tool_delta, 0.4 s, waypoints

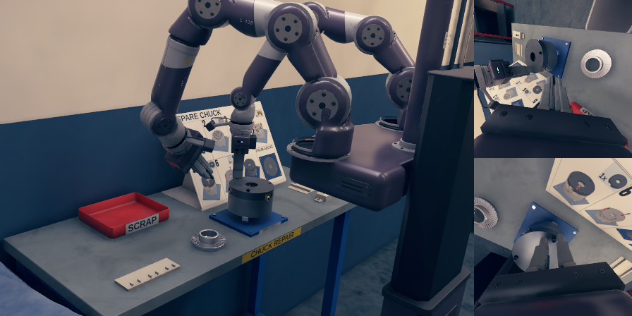R 37 486 1384, 0 100 0, -1 0 100, 20. L -50 425 1203, 47 71 53, -47 71 -53, 4. Base. Camera 616, 2 30 95, 100 -7 0

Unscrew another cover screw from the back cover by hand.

R500503508500500500499 L500500500500500500496
